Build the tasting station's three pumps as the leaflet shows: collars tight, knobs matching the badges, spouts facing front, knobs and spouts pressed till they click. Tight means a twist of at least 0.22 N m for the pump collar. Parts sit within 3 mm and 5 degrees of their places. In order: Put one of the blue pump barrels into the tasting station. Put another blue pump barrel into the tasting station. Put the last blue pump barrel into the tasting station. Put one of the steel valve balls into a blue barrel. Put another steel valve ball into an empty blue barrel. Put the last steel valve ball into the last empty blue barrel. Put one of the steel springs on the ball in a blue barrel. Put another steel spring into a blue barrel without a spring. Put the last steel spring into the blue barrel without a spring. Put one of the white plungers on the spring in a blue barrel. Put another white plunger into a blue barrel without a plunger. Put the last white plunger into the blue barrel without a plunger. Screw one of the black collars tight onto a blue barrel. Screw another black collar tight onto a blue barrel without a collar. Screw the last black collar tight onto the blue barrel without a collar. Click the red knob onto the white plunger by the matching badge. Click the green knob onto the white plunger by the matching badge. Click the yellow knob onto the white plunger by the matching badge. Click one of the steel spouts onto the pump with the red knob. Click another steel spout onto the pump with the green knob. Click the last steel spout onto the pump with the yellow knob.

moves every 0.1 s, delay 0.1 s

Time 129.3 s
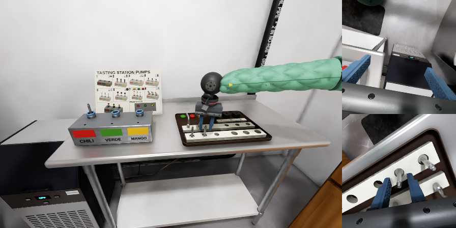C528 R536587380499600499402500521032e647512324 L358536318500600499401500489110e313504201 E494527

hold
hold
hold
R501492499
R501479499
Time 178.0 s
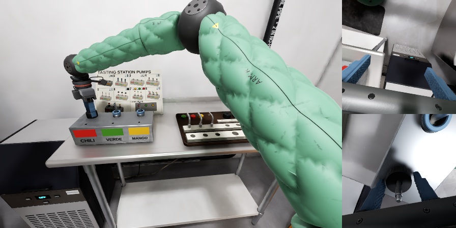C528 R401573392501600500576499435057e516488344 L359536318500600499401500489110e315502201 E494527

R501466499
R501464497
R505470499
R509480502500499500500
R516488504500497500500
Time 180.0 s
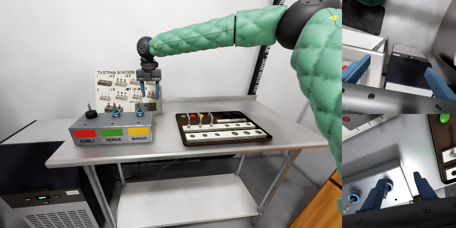C528 R472557409501600501600499500057e581486347 L358537318500600499401500489110e314503201 E494527

R553506511500482500500e535518500
R552506510500482500500e534518499
R552506511500482500500e533519498
R553507512500481499500e532519497
R553508511500481499500e531519496
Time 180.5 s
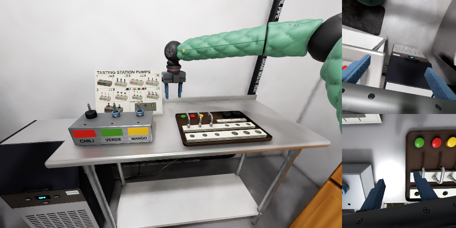C528 R500561416500600501594500534057e604494344 L358536318500600499401500489110e313503201 E494527

R552508512500481500500e530519495
R553509512500482500500
R553511512500482500500
R552511512500483500500
R552512512500484500500e523518493
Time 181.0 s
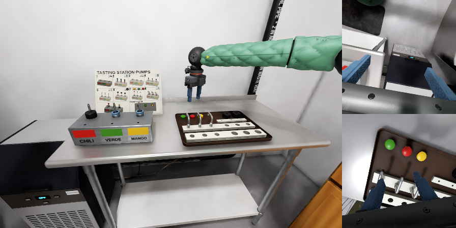C528 R528567423500600501576500565057e624504339 L358536318500600499401500489110e313504201 E494527

R552513511500484500500e521516493
R551514511500484500500e520517493
R549516511500486499500
R550518511500487499500
R546518510500488500500
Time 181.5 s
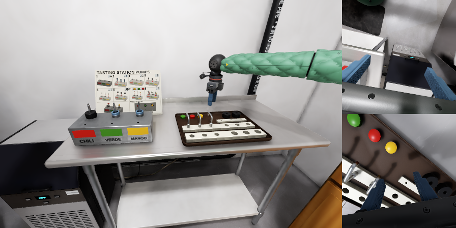C528 R556575429500600501554500584057e638513333 L358536318500600499401500489110e313504201 E494527

R541517508501489500500
R537516507501490500500e509512497
R531516506500491500500
R525514505500493500500
R520512504500495500500
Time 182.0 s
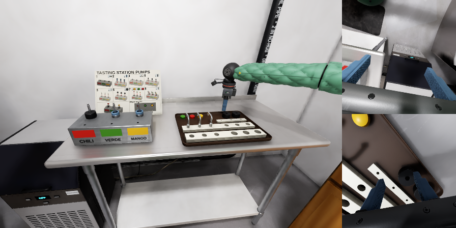C528 R576586434499600501536500593057e647521329 L357536318500600499401500489110e312504201 E494527

R514509503500496500500
R510507501501497500500
R506503500
hold
hold
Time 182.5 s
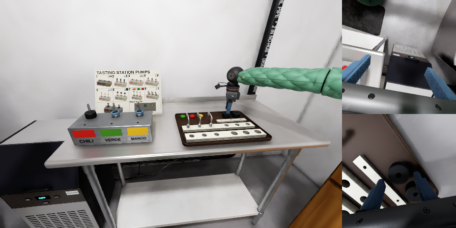C528 R582590435499600501531499595057e649525327 L357536318500600499401500489110e312504201 E494527

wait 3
R500498499
hold
R500499499
hold
hold
R501504499
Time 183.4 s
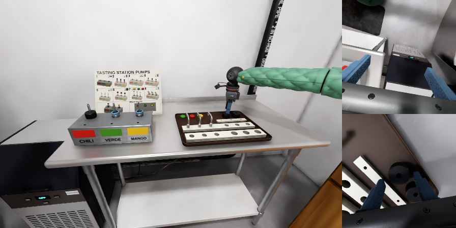C528 R581590435499600501531499595057e649525327 L358536318500600499401500489110e313504201 E494527

R500510499
R500512499
R501512500
R501509500
R501505499
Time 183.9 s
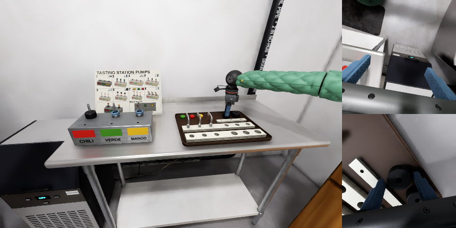C528 R581596435499600501531499595057e649527328 L357536318500600499401500489110e313504201 E494527

R500501499500500500500
hold
hold
hold
R501499499500500500460
R501499499500500500460
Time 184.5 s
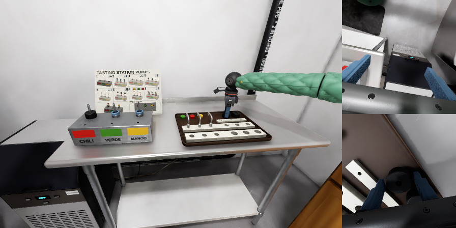C528 R581597436499600501531499595057e649528329 L358536318500600499401500489110e313504201 E494527

R501499499500500500460
R501498499500500500490
R500493498500498500490
R498485498500496500490e494492503
R493480497500493500500e492491505
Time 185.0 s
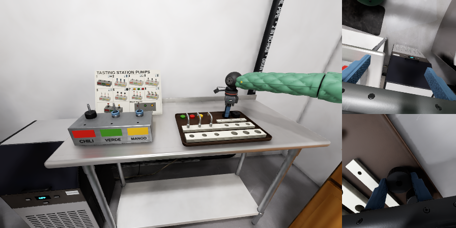C528 R581596435500600501530499595046e649527328 L357536318500600499401500489110e312504201 E494527

R487479495500489500500
R480480493500487500500
R474478492500486500500
R467477490500485500500
R460475488500485500500e481488513
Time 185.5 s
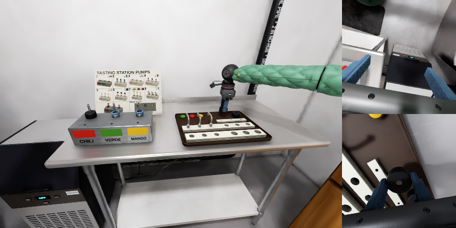C528 R570584432499600501506499600046e645521330 L357537318500600499401500489110e312504201 E494527

R456474487500484500500e478486514
R453474486500483501500e476486515
R453475486500483501500
R454477486499483500500
R453479486499482500500
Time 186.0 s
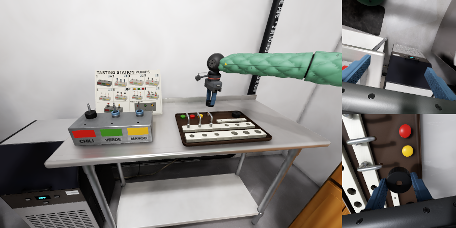C528 R545570425499600501475499597046e634513336 L358536318500600499401500489110e313504201 E494527

R453481487500482501500e471490517
R453481486500482501500e470489516
R452480484500482500500e469491516
R453482485500482500500e467493517
R452482486500481500500e465493517
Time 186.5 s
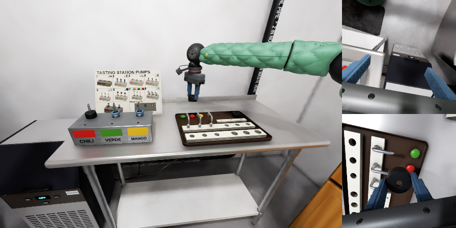C528 R521561418499600500446500584046e623508342 L358537318500600499401500489110e313504201 E494527

R450483486500481501500e462493517
R451485485500482501500e462495516
R450487484500481500500e460496516
R449488483500481500500e458496516
R449490484500481501500e457498515
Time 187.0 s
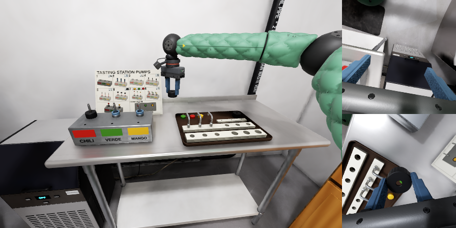C528 R494553410499600500419500559046e605503349 L358536318500600499401500489110e313503201 E494527

R450491485500481501500e456500514
R450493486500482500500e454501514
R450494485500483500500e453502513
R449496485500482501500e452504512
R450497485501482501500e453505510
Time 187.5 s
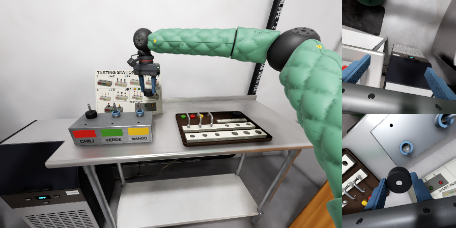C528 R463549401500600499403500524046e578501356 L358537318500600499401500489110e314503201 E494527

R453499486501483500500e453506509
R458502487500483500500e456508507
R464503488500484501500e461509506
R469503490500485501500e466509505
R475502491500485501500
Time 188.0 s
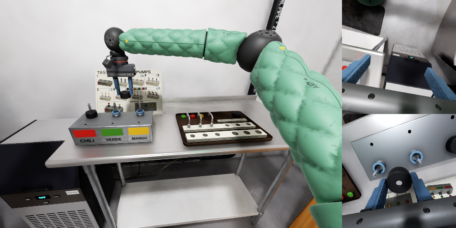C528 R441550396500600499400500495046e562503359 L359536318500600499401500489110e314503201 E494527

R480503492500485500500
R485502494500487500500
R490501496500487500500
R495500498501490501500
hold
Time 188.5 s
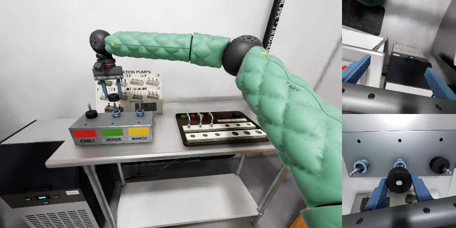C528 R430552393500600498405500468046e552506360 L359537318500600499401500489110e314503201 E494527

hold
hold
hold
hold
R501505498
R502512498
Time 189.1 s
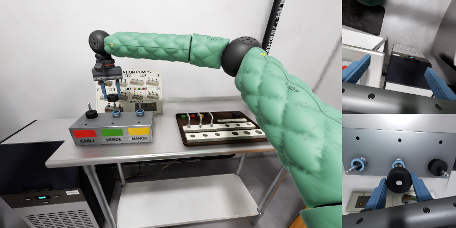C528 R430553393499600499407499464046e552506360 L359537318500600499401500489110e314503201 E494527

R502516498
R502517499
R502517500
R501515499
R501512498
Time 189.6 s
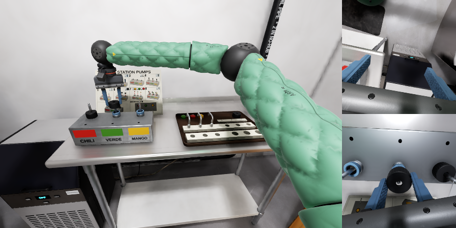C528 R430562392499600499407499464046e553511362 L359537318500600499401500489110e314503201 E494527

R501509499e492506502
R501508499
R501507499500500500500
R502504499
hold
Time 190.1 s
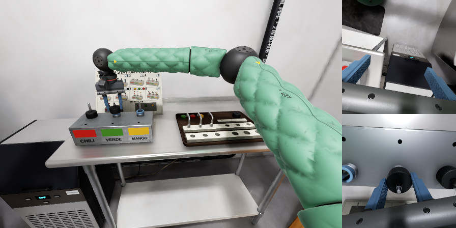C528 R430568392500600499407499464046e553513363 L359536317500600499401500489110e314503201 E494527

hold
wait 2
R501498499
R501501499
R501505499
R501507499
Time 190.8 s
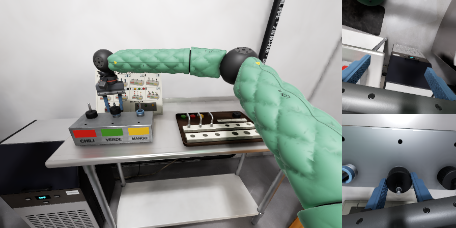C528 R430569392500600499407499464046e553513363 L359537318500600499401500489110e314503201 E494527

R501505499
R501503499500512500500
R500502499500534500500
R500501500500549500500e491490496
R500501500500554500500
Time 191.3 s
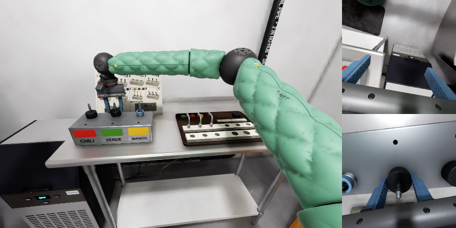C528 R429571392500600499401500487046e552513363 L359536318500600499401500489110e314503201 E494527

R500501500500553500500
R500501500500555500500e490487494
R500501500500555500500
R500501500500555500500
R501501500500554500500e488485493
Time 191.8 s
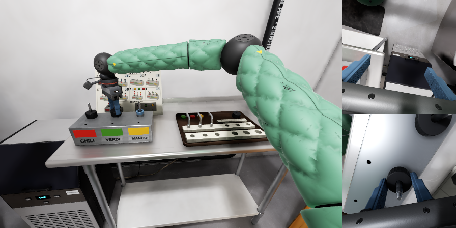C528 R428571392499600500438500578046e550504360 L358536318500600499401500489110e314503201 E494527

R501501500500553500500
R501501500500554499500
R501501500500554499500
R501501499500554500500e484483490
R501501499500555500500
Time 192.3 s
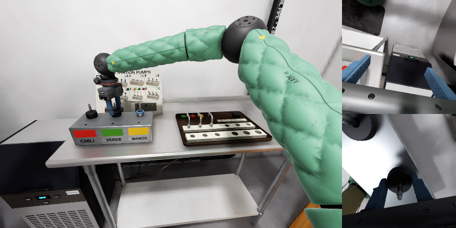C528 R427571393499600501535500594046e548494355 L359537318500600499401500489110e314503201 E494527

R501501499500554500500
R501501499500554500500e482484487
R501501499500553499500
R501501499500553499500
R501501499500555500500
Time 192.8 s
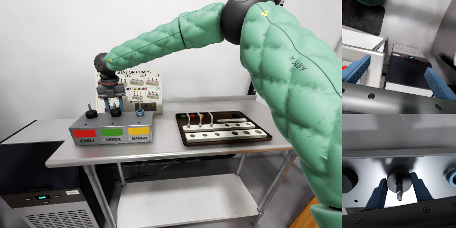C528 R428571394500600501598500518046e542482346 L359536318500600499401500489110e314503201 E494527

R501501499500555499500e475482483
R501501499500554499500
R501501498500554499500
R501501498500554499500
R501501498500553499500
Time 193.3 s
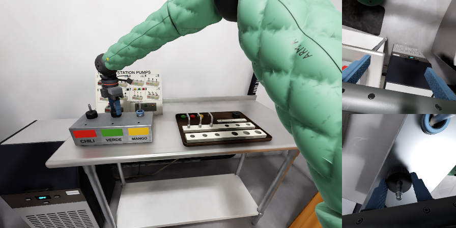C528 R429572395500600500565500424046e533470336 L359537318500600499401500489110e314503202 E494527

R501501499500542499500
R500501499500520499500
hold
R500501499500501500500
hold
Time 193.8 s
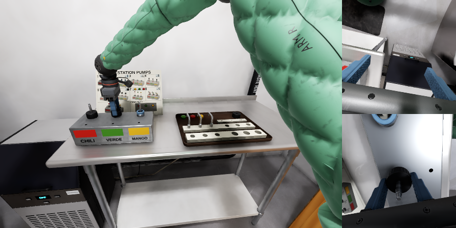C528 R430572395501600500514499401046e526464329 L359537318500600499401500489110e314503202 E494527

hold
R500501499500500500514
R500501499500500500512
hold
hold
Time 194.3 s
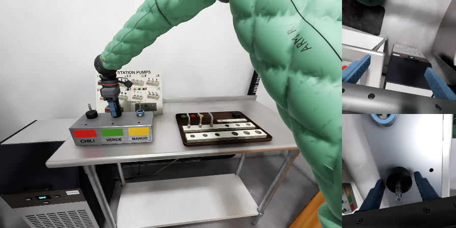C528 R430572394501600499513499401060e525464328 L359537318500600499401500489110e314503201 E494527

R502498498500487501500e508515516
R502497498500465501500e520526530
R503498500500451500500
R502499500500446500500
R500499498500447500500
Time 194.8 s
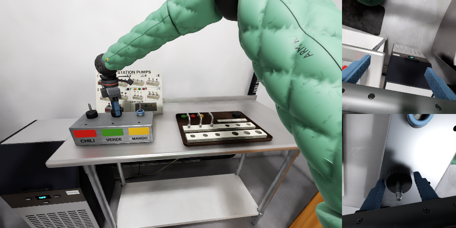C528 R429572395501600500564499423058e534471337 L359536318500600499401500489110e314502201 E494527

R500498498500446500500
R500498498500446500500
R501499499500447500500e506527519
R501499499500447500500
R502499499500445500500
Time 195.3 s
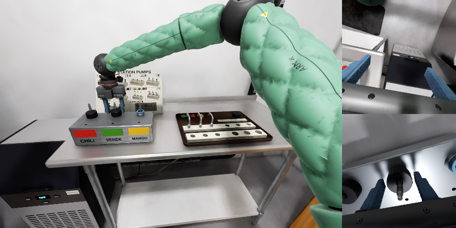C528 R428572394501600501599499516058e543483347 L359536318500600499401500489110e314503201 E494527

R502499499500447501500e504526516
R501499499500446501500
R501498499500447500500
R501499499500446500500
R501499499500447500500e498524512
